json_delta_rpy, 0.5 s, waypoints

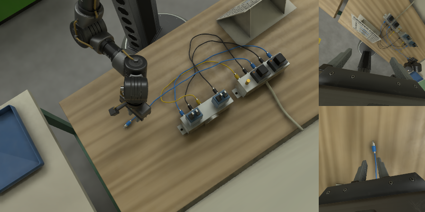R 259 -566 61, -6 -25 -97, -97 24 0, 28. L 457 0 571, 0 0 -100, 0 -100 0, 110. Base. Camera 535 -691 1111, -19 18 -96, 87 48 -8

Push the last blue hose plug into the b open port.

{"right": {"position": {"x": -19.4, "y": -31.0, "z": -36.3}, "rotation": {"roll": -0.2, "pitch": 0.1, "yaw": -3.5}}, "left": {"position": {"x": 0.2, "y": 0.1, "z": -0.1}}, "base": {"forward": -0.1, "left": 0.0, "turn_left": 0.0}}
